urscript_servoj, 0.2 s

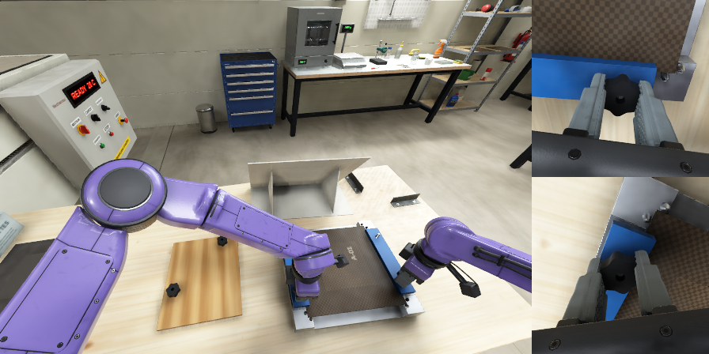R joints 45 103 116 128 -70 -83 17, 344 -414 75, 0 0 -100, -58 82 0, 31. L joints 112 -8 62 101 91 67 -14, 328 -109 77, 0 0 -100, -100 4 0, 31. Torso joints 808. Base. Camera 134 -5 671, 74 -4 -67, -6 -100 0
servoj([0.7851, 1.7951, 2.0266, 2.2328, -1.2276, -1.4496, 0.2913]) # right
rq_move(172) # right
servoj([1.9588, -0.1410, 1.0865, 1.7557, 1.5933, 1.1747, -0.2361]) # left
rq_move(171) # left
set_torso([0.808])
set_base([0.000, 0.000, 0.0000])

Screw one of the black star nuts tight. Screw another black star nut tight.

servoj([0.7074, 1.8107, 2.0980, 2.2339, -1.2178, -1.4296, 0.8737]) # right
rq_move(198) # right
servoj([1.9742, -0.1411, 1.0867, 1.7684, 1.5952, 1.1685, -0.8169]) # left
rq_move(198) # left
set_torso([0.806])
set_base([0.000, 0.000, -0.0004])
